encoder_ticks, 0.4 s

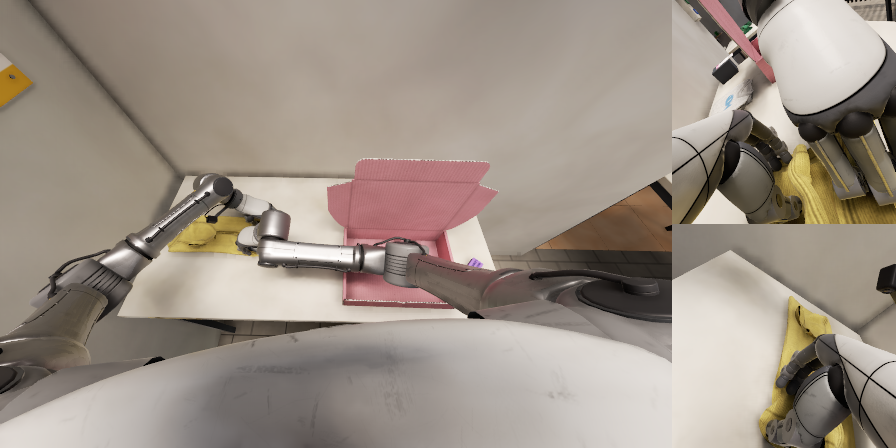R joints 34 2 -69 87 22 -58 15, 463 219 19, 0 0 -100, 40 92 1, 39, tips 14 23 134, 25 78 135, 7 79 135, -11 79 131. L joints 31 40 -43 91 83 -68 -62, 563 191 19, 0 0 -100, 11 99 0, 39, tips 14 -23 134, 25 -78 135, 6 -78 135, -11 -79 131. Torso joints 842. Base. Camera 122 -7 725, 51 -7 -86, -13 -99 0
2432,2067,1258,3041,2299,1386,2223,39,14,23,134,25,78,135,7,79,135,-11,79,131,2402,2508,1561,3087,2988,1269,1342,39,14,-23,134,25,-78,135,6,-78,135,-11,-79,131,842,0,0,2048

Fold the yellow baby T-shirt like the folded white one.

2431,2065,1257,3031,2300,1394,2220,39,14,23,134,25,78,135,7,79,135,-11,79,131,2402,2505,1560,3078,2988,1271,1335,40,14,-23,134,24,-79,136,6,-79,135,-11,-79,131,841,0,0,2048
